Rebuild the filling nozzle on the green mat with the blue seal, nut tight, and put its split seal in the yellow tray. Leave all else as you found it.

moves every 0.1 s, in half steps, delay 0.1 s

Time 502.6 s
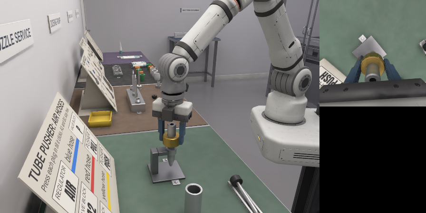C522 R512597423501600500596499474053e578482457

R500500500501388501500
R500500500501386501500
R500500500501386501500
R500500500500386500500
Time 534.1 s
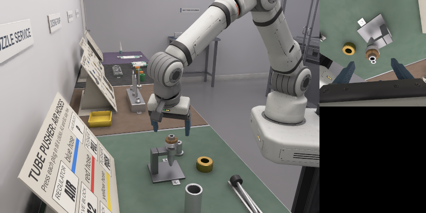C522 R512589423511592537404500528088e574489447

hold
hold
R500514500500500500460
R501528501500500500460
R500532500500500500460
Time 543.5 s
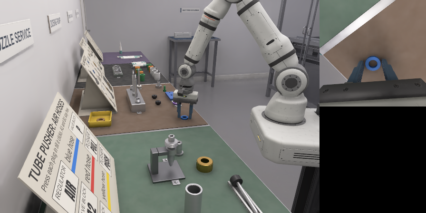C522 R534625528500600500404500529043e574483509

hold
R500498500500500500497
hold
R500500500500500500497
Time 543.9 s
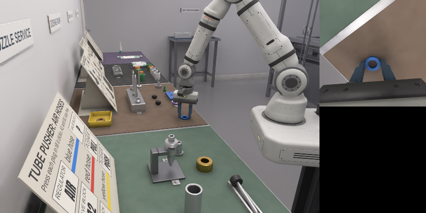C522 R534625528500600500404500529037e574483509

hold
hold
R498478487
R495454472
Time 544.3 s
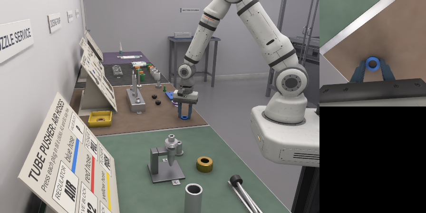C522 R534624528500600500404500529035e574483509

R491436447
R487434424
R482438409
R481444403
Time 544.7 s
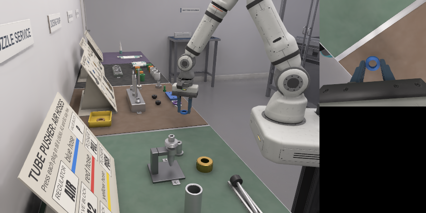C522 R530610513500600500404500529035e583475497

R481448401
R480452399
R480456396
R480458396
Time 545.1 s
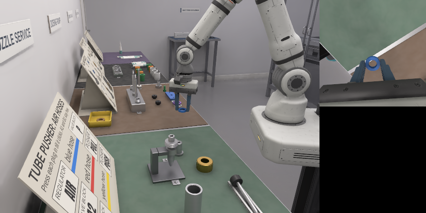C522 R526599491500600501404500529035e589471487

R478460395
R478462395
R478466392
R478468392
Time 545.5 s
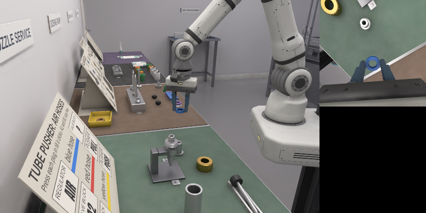C522 R522592472500600501404500529035e591471481

R478472392
R476474391
R476478391
R478484389
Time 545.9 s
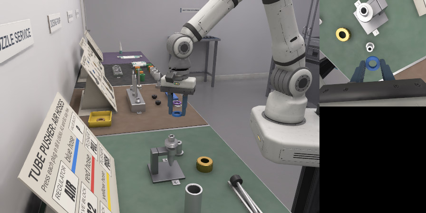C522 R517586449500600501404500529035e590472473

R478492389
R480504396
R484520424
R490530454
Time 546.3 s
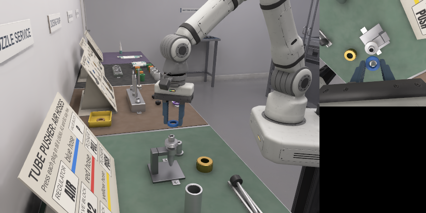C522 R513585427500600501404500528035e585476463

R494522479
hold
hold
hold
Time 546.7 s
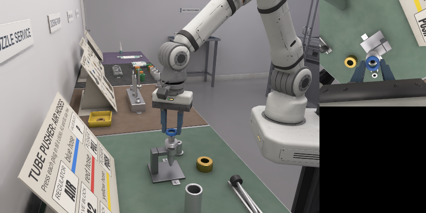C522 R512589423500600500404500528035e581479459

hold
hold
R501506501
R501512501
R501518501
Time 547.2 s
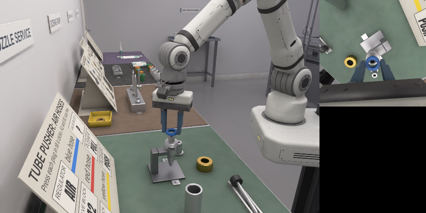C522 R512590423500600500404500528035e581479459

R500522500
R500526500
R500526500
R500514500
